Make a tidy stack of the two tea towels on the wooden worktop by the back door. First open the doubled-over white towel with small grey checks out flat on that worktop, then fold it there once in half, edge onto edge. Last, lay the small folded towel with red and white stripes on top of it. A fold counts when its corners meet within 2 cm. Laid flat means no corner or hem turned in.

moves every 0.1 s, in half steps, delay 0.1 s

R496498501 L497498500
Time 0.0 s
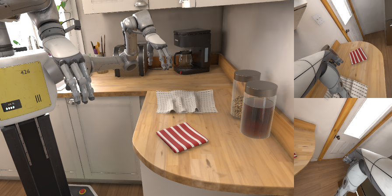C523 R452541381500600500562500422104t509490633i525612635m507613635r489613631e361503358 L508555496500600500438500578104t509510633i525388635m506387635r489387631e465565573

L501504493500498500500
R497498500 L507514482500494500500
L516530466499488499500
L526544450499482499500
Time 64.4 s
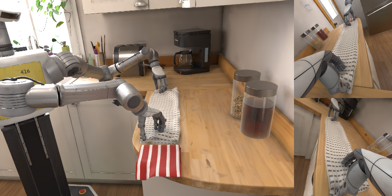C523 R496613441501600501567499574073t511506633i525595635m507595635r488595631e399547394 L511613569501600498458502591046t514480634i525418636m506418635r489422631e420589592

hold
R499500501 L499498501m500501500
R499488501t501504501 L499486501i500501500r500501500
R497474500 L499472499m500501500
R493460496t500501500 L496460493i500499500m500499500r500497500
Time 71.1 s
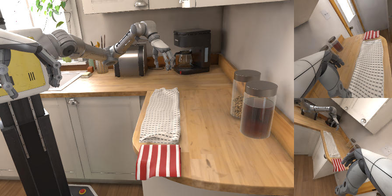C523 R432531366505600503578494562071t512507634i525595635m507595635r488595631e324489338 L516567527505600495435507576084t510499634i525399636m506399635r488398632e433559589

L482526421501480501500
L479532407501476501500
L480532403499474501500
L480532403499474501500e546524464
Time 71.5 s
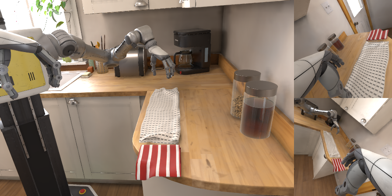C523 R432531366505600503578494562071t512507634i525595635m507595635r488595631e325489338 L512575505504600497421505561085t510500634i525398636m506398635r488398632e438562585

L477534403500474500500e553522457
L477534403500474500500e560520447
L480532403499474501500
L479532401499472501500
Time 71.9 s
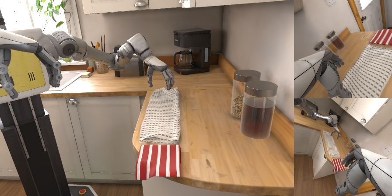C523 R432531366505600503578494562071t512507634i525595635m507595635r488595631e325489338 L509582486503600498411504546085t510500634i525398636m506398635r488398632e451567574

L479534401501472501500
L479534401500474503500
L479534401500474503500
L479536404500474503500
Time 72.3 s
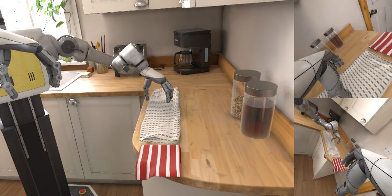C523 R432531366504600503578494562071t512507634i525595635m507595635r488595631e325489338 L505590464502600499404502526085t510500634i525398636m506398635r488398632e466572554

L479536404500476503500
L480534408500478500500
L482534415500480500500
L483536425499484501500
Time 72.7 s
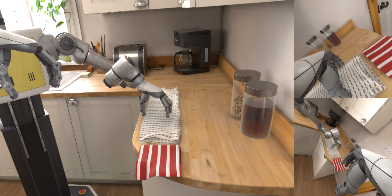C523 R432531366504600503578494562071t512507634i525595635m507595635r488595631e324489338 L502598444502600500400502509085t510500634i525398636m506398635r488398632e472582529

L486538437499486501500
L489532451500490500500
L491524463500494500500
L495514479
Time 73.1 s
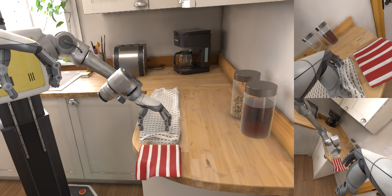C523 R431531366505600503578494562071t512507634i525595635m507595635r488595631e324488338 L500606432501600500400501501085t510500634i525398636m506398635r488398632e471587515

hold
hold
hold
hold
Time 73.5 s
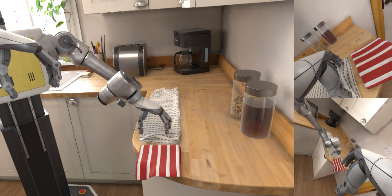C523 R431531366505600503578494562071t512507634i525595635m507595635r488595631e324488338 L500606431501600500400501501085t510500634i525398636m506398635r488398632e471588515

hold
hold
L499498501
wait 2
L497506500
L497514500
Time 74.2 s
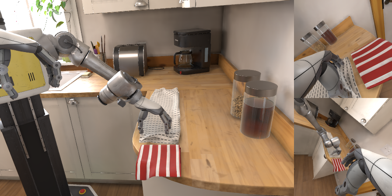C523 R432531366505600503578494562071t512507634i525595635m507595635r488595631e324489338 L500606431501600500400501501085t510500634i525398636m506398635r488398632e471588515

L497518500500500497500
L497518500
L497516500
L499514501
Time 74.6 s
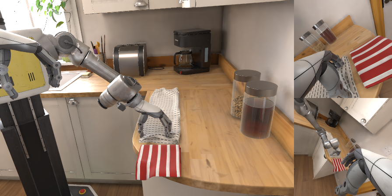C523 R432531366505600503578494562071t512507634i525595635m507595635r488595631e324489338 L500611431502600500400502501085t510500634i525398636m506398635r488398632e469589516

L499510501
L497506500
L497502500
Lt500501500i500498500m500498500r500498500
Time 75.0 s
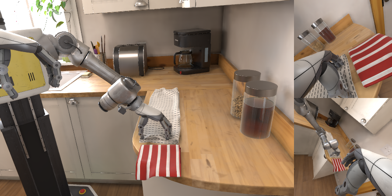C523 R432531366505600503578494562071t512507634i525595635m507595635r488595631e324489338 L500613431502600500400502501085t510500634i525398636m506398635r488398632e468590516

L500498500499502499500t500503500
L501498499499506499500t500502500
L501498499501506499500t499504500i500497500m500497500r500497500
L500498497500506500500i500499500m500498500r500498500
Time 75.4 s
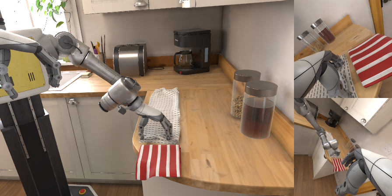C523 R431531366505600503578494562071t512507634i525595635m507595635r488595631e324489338 L501613431502600500400502504091t510503634i525396636m506396635r488395632e469589517

L500498497500508500500t499505500i500497500m500496500r500496500
L500498497500508500500m500498500r500498500
L501498496499506499500t499505499i500496500m500496500r500496500
L501498499499506499500
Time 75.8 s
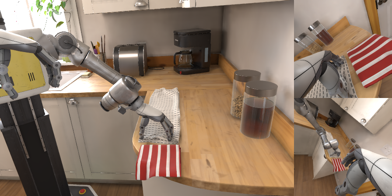C523 R432531366505600503578494562071t512507634i525595635m507595635r488595631e324489338 L501613430502600500400502509100t509508633i525392636m507392635r488392632e470588518

L500500500
hold
hold
L497484500500502500500t500499501
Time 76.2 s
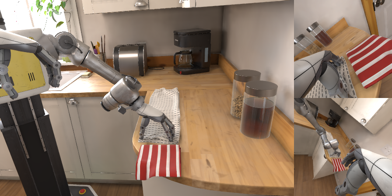C523 R431531366505600503578494562071t512507634i525595635m507595635r488595631e324489338 L502613430502600499401502511103t509510633i525390636m507390635r488390632e470588519

L497468500500504500500t501496501i500501500m500502500r500501500e515484496
L497458503500510500500t501492501i500505500m500506500r500504500
L496458504500516500500t502489501i500508500m500509500r500508500
L496464504500518500500i500509499m500505500r500510500
